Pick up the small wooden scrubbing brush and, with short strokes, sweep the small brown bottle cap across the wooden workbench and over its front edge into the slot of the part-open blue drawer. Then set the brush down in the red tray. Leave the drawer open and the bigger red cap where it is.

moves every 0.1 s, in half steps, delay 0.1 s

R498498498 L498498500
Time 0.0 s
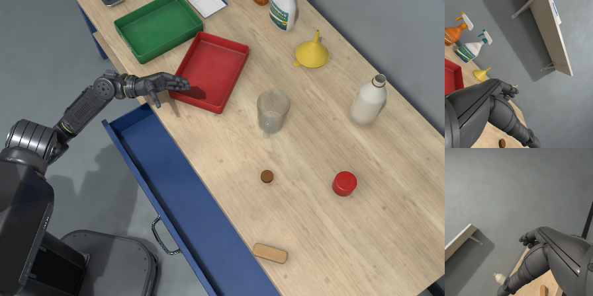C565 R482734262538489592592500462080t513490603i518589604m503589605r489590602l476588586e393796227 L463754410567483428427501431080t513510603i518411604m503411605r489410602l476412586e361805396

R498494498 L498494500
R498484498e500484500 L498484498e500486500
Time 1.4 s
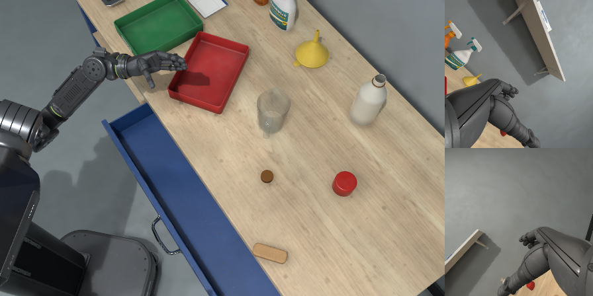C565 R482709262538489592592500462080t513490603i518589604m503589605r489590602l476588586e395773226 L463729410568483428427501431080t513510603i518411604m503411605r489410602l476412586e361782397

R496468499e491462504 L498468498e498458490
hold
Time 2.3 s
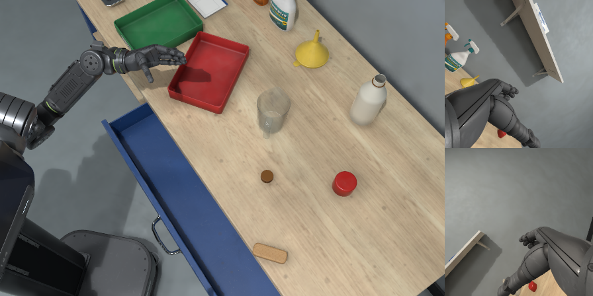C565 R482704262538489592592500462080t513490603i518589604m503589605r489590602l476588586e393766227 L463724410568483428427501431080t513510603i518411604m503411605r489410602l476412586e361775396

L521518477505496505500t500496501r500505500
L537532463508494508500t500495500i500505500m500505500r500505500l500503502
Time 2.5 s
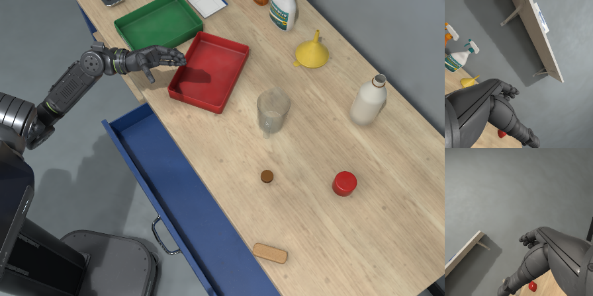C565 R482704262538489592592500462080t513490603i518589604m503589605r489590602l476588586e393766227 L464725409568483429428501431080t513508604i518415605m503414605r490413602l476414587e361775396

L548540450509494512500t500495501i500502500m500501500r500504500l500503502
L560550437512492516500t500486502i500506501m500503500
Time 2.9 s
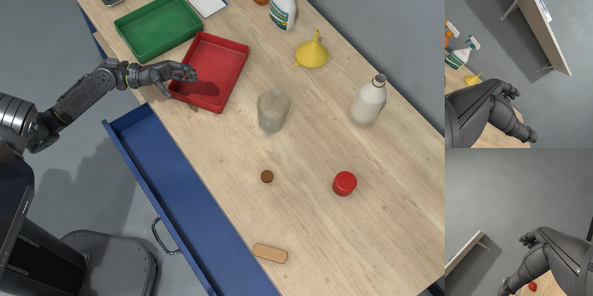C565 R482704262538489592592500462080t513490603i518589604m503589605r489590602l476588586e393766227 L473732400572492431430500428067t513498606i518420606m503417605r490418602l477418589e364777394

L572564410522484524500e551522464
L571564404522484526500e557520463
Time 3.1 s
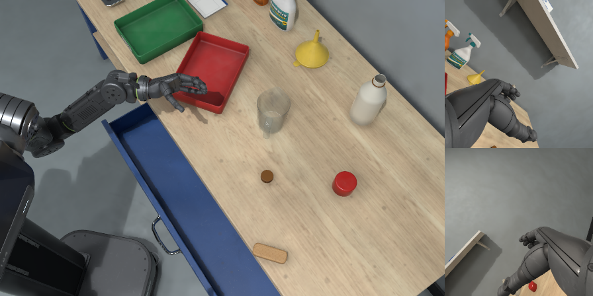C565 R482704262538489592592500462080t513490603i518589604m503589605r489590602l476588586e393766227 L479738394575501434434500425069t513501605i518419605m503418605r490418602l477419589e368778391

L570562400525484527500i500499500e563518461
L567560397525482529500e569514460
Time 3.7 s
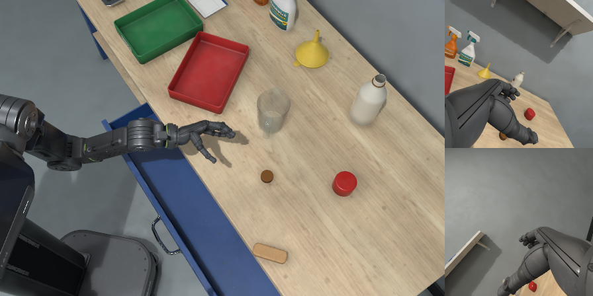C565 R482704262538489592592500462080t513490603i518589604m503589605r489590602l476588586e393766227 L497755368580532449445502416072t513503604i518418605m503418605r490418602l477419589e384783380

L555558389527482529500e601488477
L553560390527482529500e598486453
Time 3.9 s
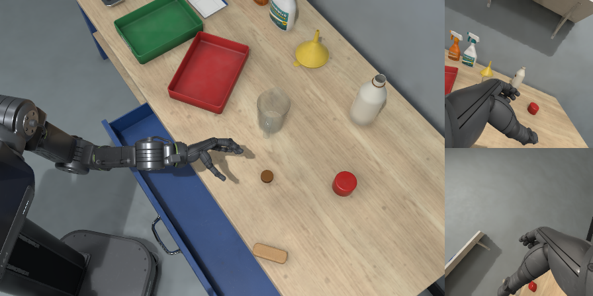C565 R482704262538489592592500462080t513490603i518589604m503589605r489590602l476588586e393766227 L502761358579543456450504414072t513503604i518418605m503418605r490418602l477419589e392782378

L551562388525482527500e589484422
L548562387525484527500e578478400
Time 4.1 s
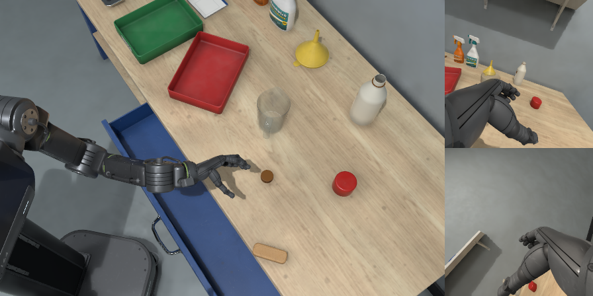C565 R482704262538489592592500462080t513490603i518589604m503589605r489590602l476588586e393766227 L507767349577552464455507411072t513503604i518418605m503418605r490418602l477419589e400781375

L545564383523484528500e572472392
L544566386522486526500e573462404
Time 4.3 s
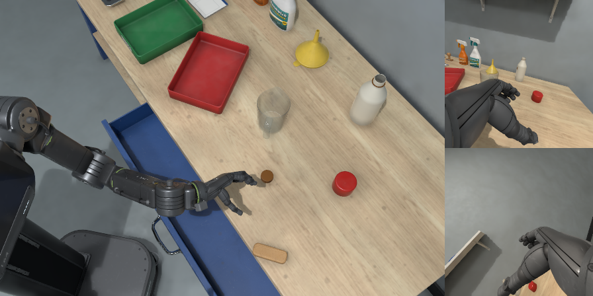C565 R482704262538489592592500462080t513490603i518589604m503589605r489590602l476588586e393766227 L511773340575561472459510410072t513503604i518418605m503418605r490418602l477419589e407780367

L543572390520486524500e581452422
L540574405517488521500e580446437
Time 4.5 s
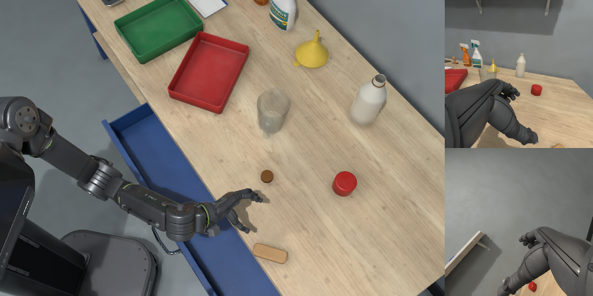C565 R482704261538489592592500462080t513490603i518589604m503589605r489590602l476588586e393766227 L515779330571568480462513408072t513503604i518418605m503418605r490418602l477419589e413777358

L538576422514490517500e571444443
L530572442509494514500e561448453
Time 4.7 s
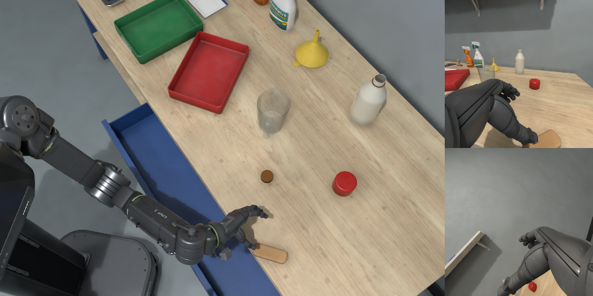C565 R482704261538489592592500462080t513490603i518589604m503589605r489590602l476588586e393766227 L519785322568572487465516408072t513503604i518418605m503418605r490418602l477419589e420773353

L525566457506496509500e554452467
L519558477e546460484
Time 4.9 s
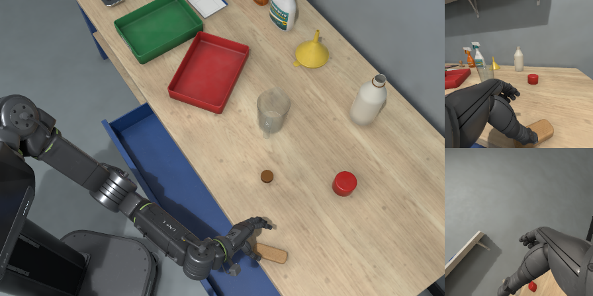C565 R482704261538489592592500462080t513490603i518589604m503589605r489590602l476588586e393766227 L522792317565575490466518408072t513503604i518418605m503418605r490418602l477419589e425768348

L516548490e535468492
L510530500e522480497
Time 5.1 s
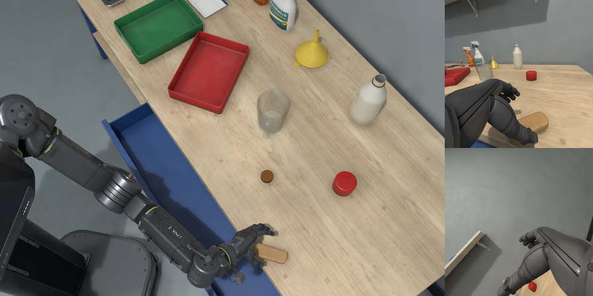C565 R482704261538489592592500462080t513490603i518589604m503589605r489590602l476588586e393766227 L523797314565576492467518408072t513503604i518418605m503418605r490418602l477419589e429765346

hold
hold
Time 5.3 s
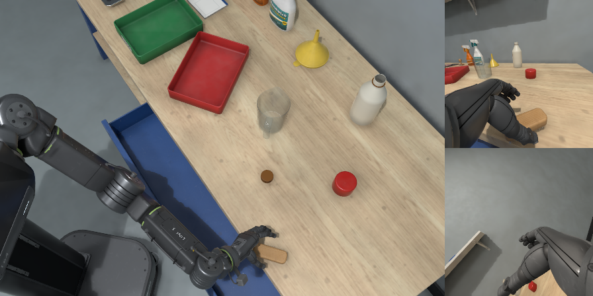C565 R482704261538489592592500462080t513490603i518589604m503589605r489590602l476588586e393766227 L524799314564576492467518407072t513503604i518418605m503418605r490418602l477419589e431763346

hold
hold
hold
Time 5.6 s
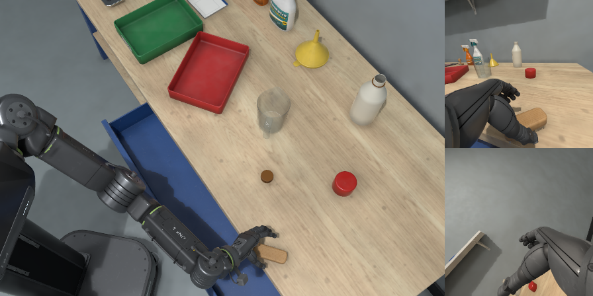C565 R482704261538489592592500462080t513490603i518589604m503589605r489590602l476588586e393766227 L524800314564576491466518407072t513503604i518418605m503418605r490418602l477419589e431762346

L497498503
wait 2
L497498503
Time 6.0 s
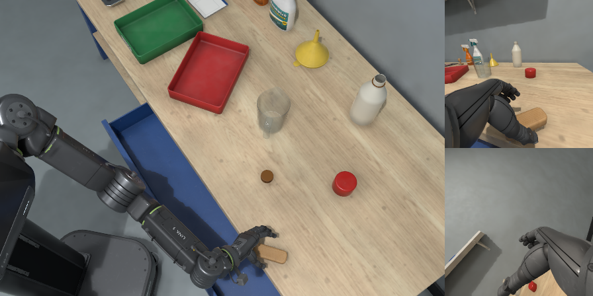C565 R482704261538489592592500462080t513490603i518589604m503589605r489590602l476588586e393766227 L524800314564576491466518407072t513503604i518418605m503418605r490418602l477419589e431763346

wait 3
L502512502500500502500t500495500i500505500m500505500r500505500l500503501e511488495
L506524501e519480492
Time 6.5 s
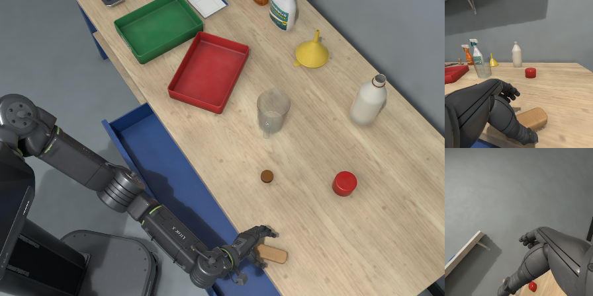C565 R482704261538489592592500462080t513490603i518589604m503589605r489590602l476588586e393766227 L524800314564576491466518407072t513503604i518418605m503418605r490418602l477419589e431763346

L509534502t500498500i500502500m500501500e522474489
L507536503t500492500i500504500m500502500e520474487
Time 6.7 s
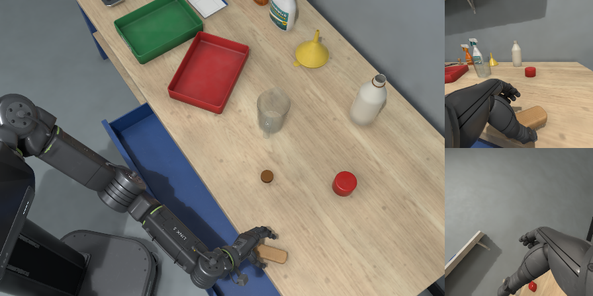C565 R482704261538489592592500462080t513490603i518589604m503589605r489590602l476588586e393766227 L525801314564577491466518408064t513499605i518422605m503422605r490421602l477423591e432762346

L504532501t500499500i500501500m500501500e517476484
L501526504e513480485
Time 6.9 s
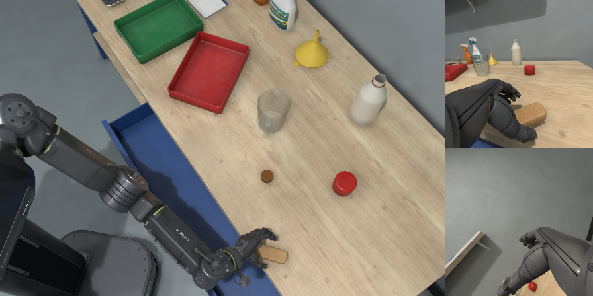C565 R482704261538489592592500462080t513490603i518589604m503589605r489590602l476588586e393766227 L526805314564577491466518408063t513498605i518422605m503422605r490423602l477424591e434760345

L500516502e508486488
hold
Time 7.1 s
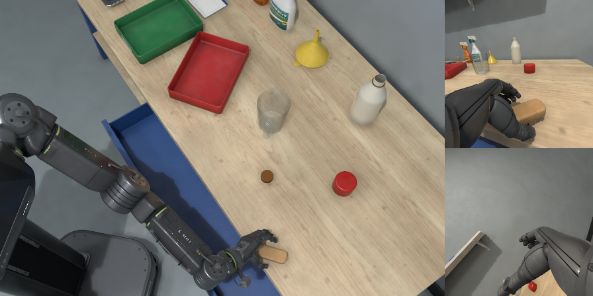C565 R482704261538489592592500462080t513490603i518589604m503589605r489590602l476588586e393766227 L526807314564577491466518408060t513496605i518424605m503423605r490423602l477424591e435758344

hold
hold
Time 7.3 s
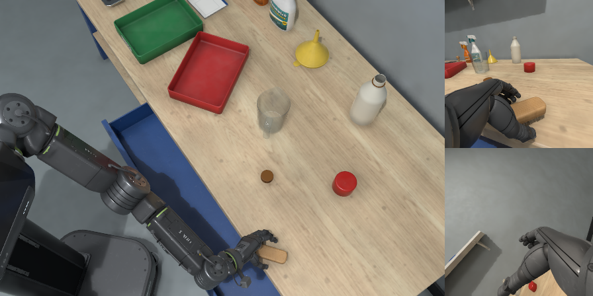C565 R482704261538489592592500462080t513490603i518589604m503589605r489590602l476588586e393766227 L526809314564577492466518407061t513497605i518424605m503423605r490423602l477424591e436757343

hold
L497498503t500495500i500505500m500505500r500505500l500505500
Ll500505500
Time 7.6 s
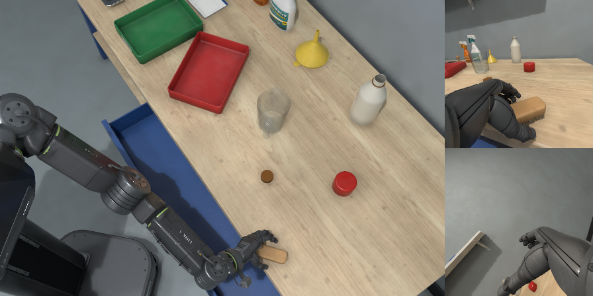C565 R482704261538489592592500462080t513490603i518589604m503589605r489590602l476588586e393766227 L526809314563577491466517408061t513497605i518424605m503423605r490423602l477425591e436757343

Li500505500m500505500r500505500l499503500
Lt500496500i500505500m500505500r500505500l499499499
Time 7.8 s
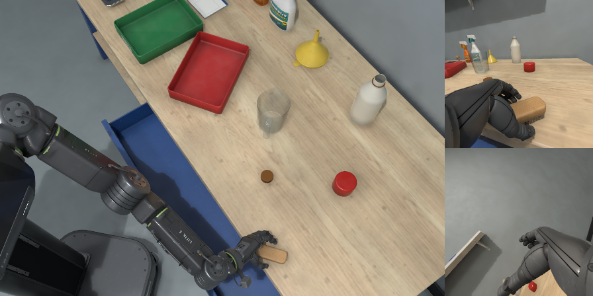C565 R482704261538489592592500462080t513490603i518589604m503589605r489590602l476588586e393766227 L526809314563577491466517408053t513493605i518428605m503427605r490427602l478431593e436758343

Lt500496500i500505500m500505500r500505500l499498498
Lt500496500i500505500m500505500r500505500l499497498
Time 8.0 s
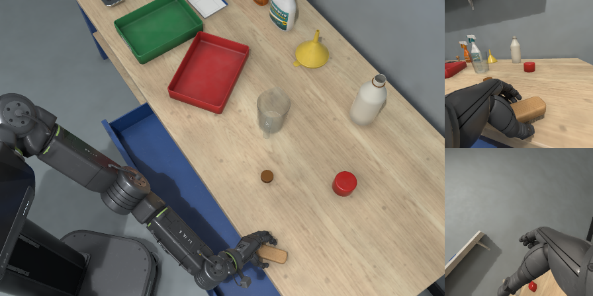C565 R482704261538489592592500462080t513490603i518589604m503589605r489590602l476588586e393766227 L526809314563577491466517408048t513492605i518430605m504430605r490430602l478432593e435758343

Lt500496500i500505500m500505500r500505500l499494498
Lt500496500i500505500m500505500r500505500
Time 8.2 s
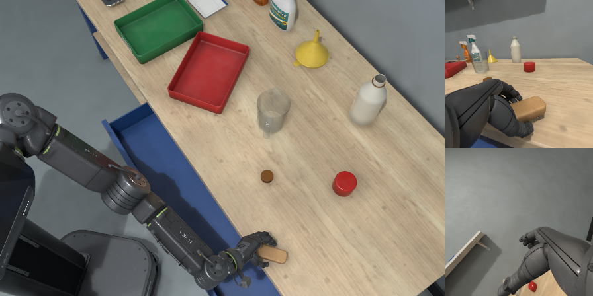C565 R482704261538489592592500462080t513490603i518589604m503589605r489590602l476588586e393766227 L526809314563577491466517408043t513489605i518433605m504433605r490432602l477430592e435758343

Lt500496500i500505500m500505500r500505500l500496500
Lt500496500i500505500m500505500r500505500
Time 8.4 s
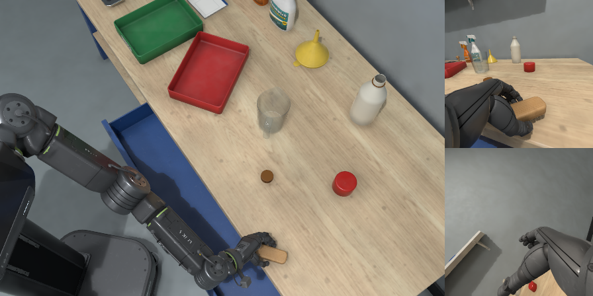C565 R482704261538489592592500462080t513490603i518589604m503589605r489590602l476588586e393766227 L526809314563577491466517408036t513486605i518437605m504437605r490436602l476425591e435758343

Lt500496500i500505500m500505500r500505500
Lt500501500i500500499m500505500r500505500
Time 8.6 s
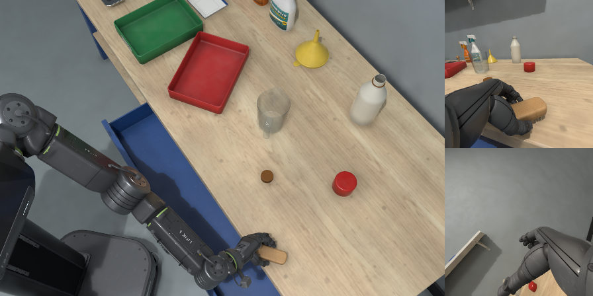C565 R482704261538489592592500462080t513490603i518589604m503589605r489590602l476588586e393766227 L526809314563577491466517408034t513486605i518438606m504439605r490439602l477424592e435758343

Lt500499500i500502500m500501500r500506500
Lt500490498i500506499m500502499
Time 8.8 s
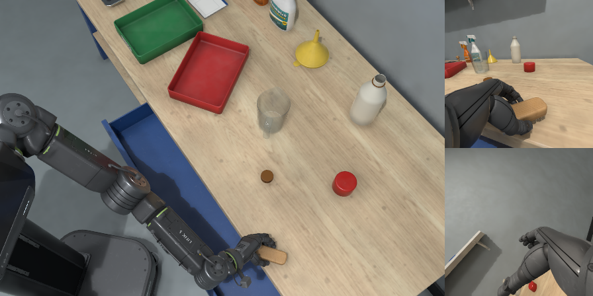C565 R482704261538489592592500462080t513490603i518589604m503589605r489590602l476588586e393766227 L526809314563577491466517408034t513487605i518438605m504441606r490442602l477425592e435758343

Lt501479495i500511498m500503498
Lt502474493i500513497m500505498r500503499l500501500
Lr500504499
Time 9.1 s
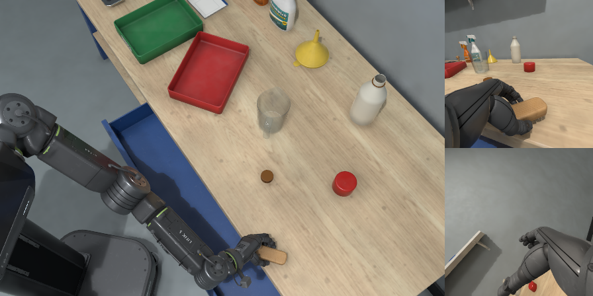C565 R482704261538489592592500462080t513490603i518589604m503589605r489590602l476588586e393766227 L526809314563577491466517408031t513484604i518440605m504441605r490443603l477425592e435758343

Li499514496m500507498
L497494505l500501500
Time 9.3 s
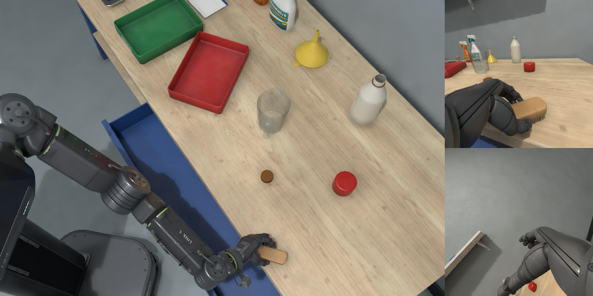C565 R482704261538489592592500462080t513490603i518589604m503589605r489590602l476588586e393766227 L526809314563577491466517408031t514484604i518440605m503441605r489444602l477426592e435758343

L500480508t501476493
L502464516498502500500
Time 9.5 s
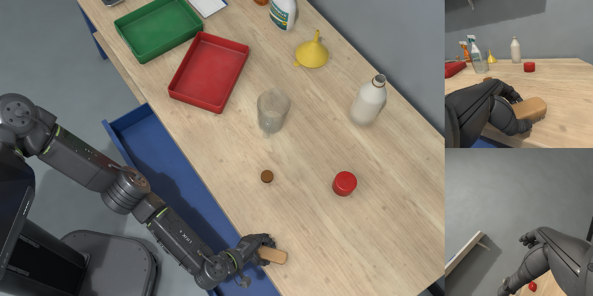C565 R482704261538489592592500462080t513490603i518589604m503589605r489590602l476588586e393766227 L526808314563577491466517408031t514484604i517440605m503441605r489444602l477427592e435758344

L508452537497508503500e507514568
L512448561495516503500e506520601
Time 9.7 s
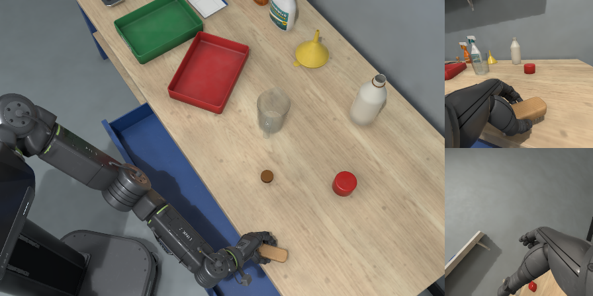C565 R482704261538489592592500462080t513490603i518589604m503589605r489590602l476588586e393766227 L527805315563577491466517408030t514484604i517440605m503441605r489444602l477427592e436758346

L519454592493526506500
L526460613491536506500
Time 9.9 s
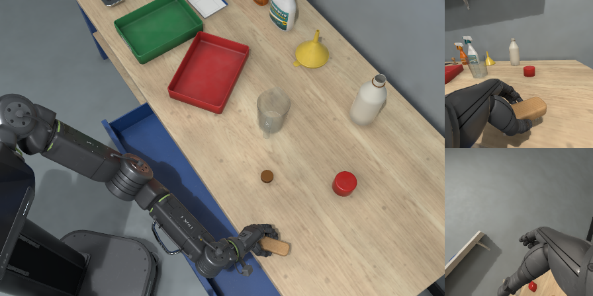C565 R482704261538489592592500462080t513490603i518589604m503589605r489590602l476588586e393766227 L528800322561578485459514410030t514484604i517440605m503441605r489444602l477427592e436761359

L529472629489542507500
L532478634489544507500e489486650
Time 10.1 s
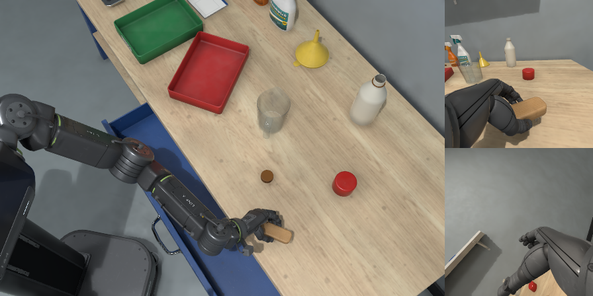C565 R482704261538489592592500462080t513490603i518589604m503589605r489590602l476588586e393766227 L530798330558579478451512413030t514484604i517440605m503441605r489444602l477427592e436762365

L532486634489546507500t500476494m500506499r501504499l500501500e491470641
L532492634487546507500
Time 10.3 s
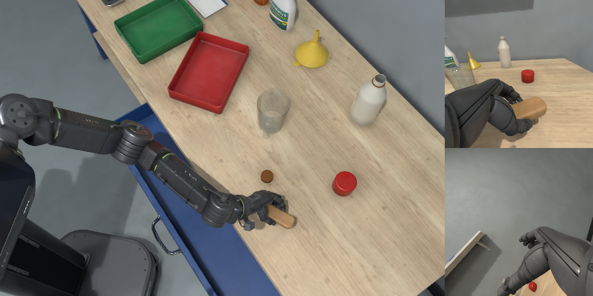C565 R482704262538489592592500462080t513490603i518589604m503589605r489590602l476588586e393766227 L533797341553579469440508420030t514484604i517440605m503441605r489444602l477427592e435762378

L532500634487546507500
L532504632487542507500
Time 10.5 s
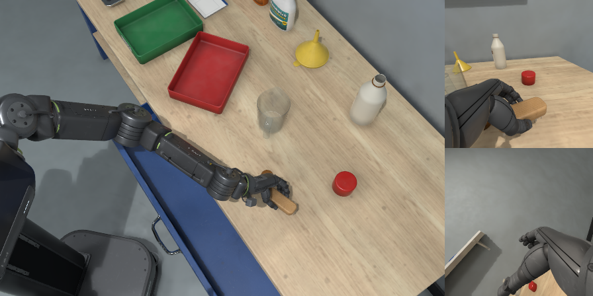C565 R482704262538489592592500462080t513490603i518589604m503589605r489590602l476588586e393766227 L536797351546579459430504429031t513484605i517440605m503441605r490444602l477428592e434759389

L530508622489536507500
L524510607491528504500
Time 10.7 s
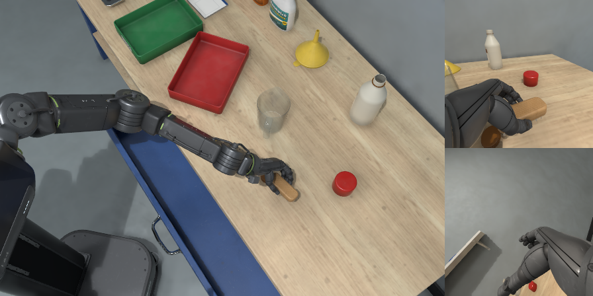C565 R482704262538489592592500462080t513490603i518589604m503589605r489590602l476588586e393766227 L538797362538579451421500438030t513484605i517440605m503442605r490444602l477428592e434755398

L519514586494520501500
L514518562496512501500
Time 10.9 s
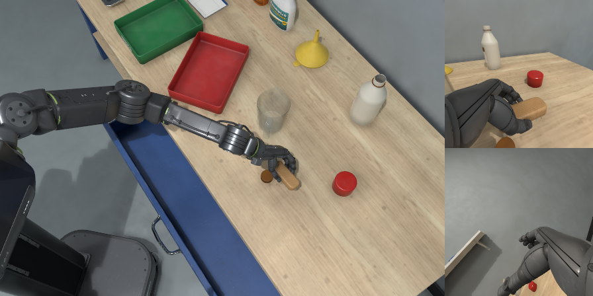C565 R482704262538489592592500462080t513490603i518589604m503589605r489590602l476588586e393766227 L541799372532577445416497446031t513484605i517440605m503442605r490444602l477428592e435749403

L506514538
L502504518t499475493i500513497l500501500
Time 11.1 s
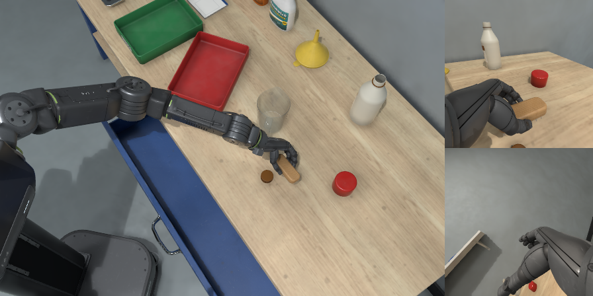C565 R482704262538489592592500462080t513490603i518589604m503589605r489590602l476588586e393766227 L542800375530577444415496448031t513484605i517440605m503442605r490444602l477428592e436748403

hold
L498498500
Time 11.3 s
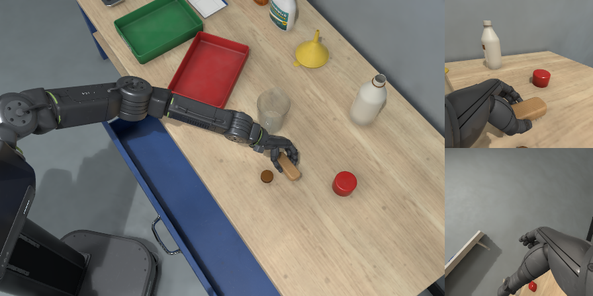C565 R482704262538489592592500462080t513490603i518589604m503589605r489590602l476588586e393766227 L542801377530577444414496449031t513484605i517440605m503441605r490444602l477429592e436747403

L498498498
hold
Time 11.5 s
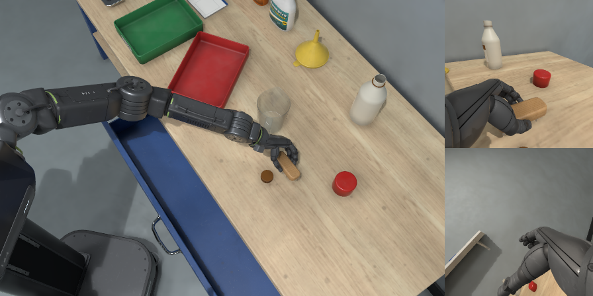C565 R482704262538489592592500462080t513490603i518589604m503589605r489590602l476588586e393766227 L542801377530577444414496448031t512484605i517440605m503441605r490444602l477429592e437747403

L498504498
L497518497502498500500
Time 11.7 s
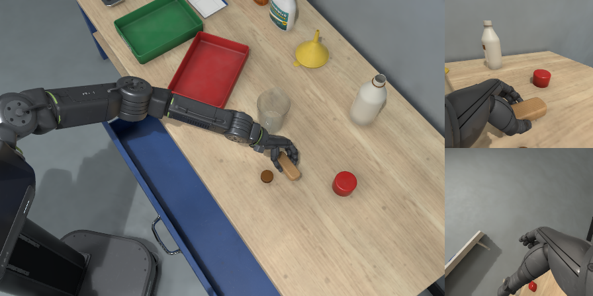C565 R482704262538489592592500462080t513490603i518589604m503589605r489590602l476588586e393766227 L542801377530577444414496448031t512484605i517440605m503441605r490444602l477429592e437747403

L495530495
L493534495
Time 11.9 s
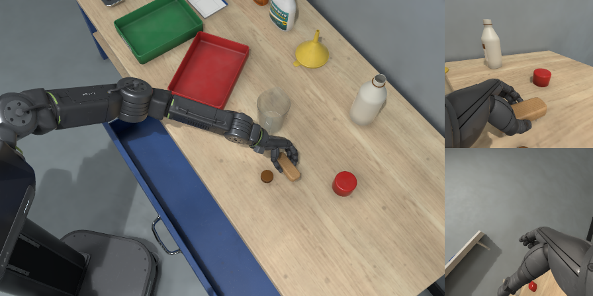C565 R482704262538489592592500462080t513490603i518589604m503589605r489590602l476588586e393766227 L542803377530577444415496448031t512484605i517440605m503441605r490444602l477429592e437748402

L486528491
L476518483
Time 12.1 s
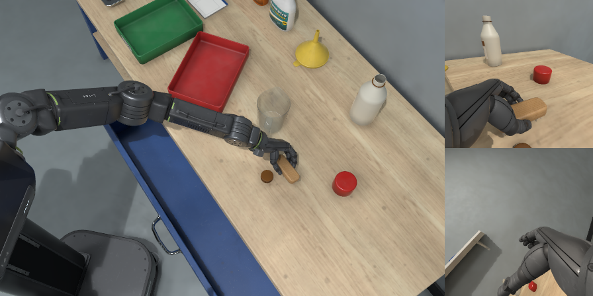C565 R482704262538489592592500462080t513490603i518589604m503589605r489590602l476588586e393766227 L542807376531578445415496448031t512484605i517440605m503441605r490444602l477429592e437749400

L462508476e476514520
L450502468t501476493m501506498l500501500
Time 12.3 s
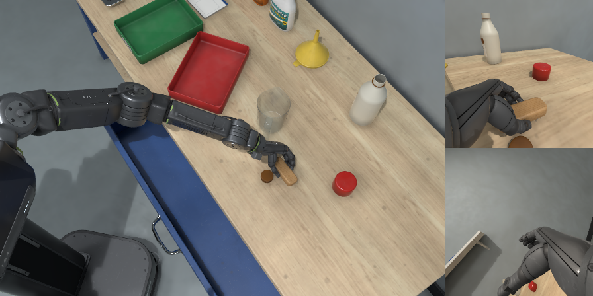C565 R482704262538489592592500462080t513490603i518589604m503589605r489590602l476588586e393766227 L540808375531578445415497448031t512484605i517440605m503441605r490444602l477429592e436750400

L441500464
L440498460
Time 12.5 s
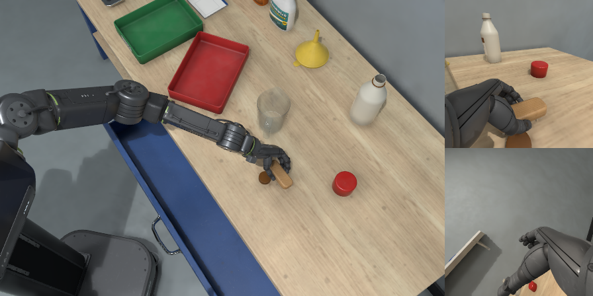C565 R482704262538489592592500462080t513490603i518589604m503589605r489590602l476588586e393766227 L536808372531578445415497447031t512484605i517440605m503441605r490444603l477430592e433752403

L445496463
L454498469
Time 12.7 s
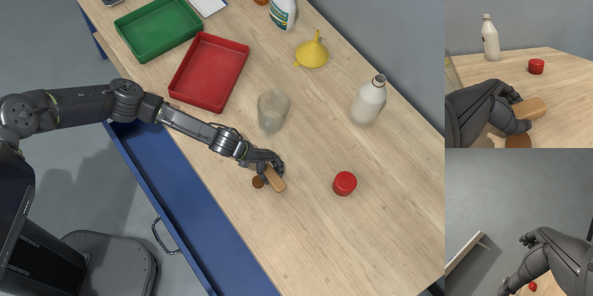C565 R482704262538489592592500462080t513490603i518589604m503589605r489590602l476588586e393766227 L531808369531578445415497447031t512484605i517440605m504441605r490444603l477430592e429754405

L471492482
L491484496500502500500
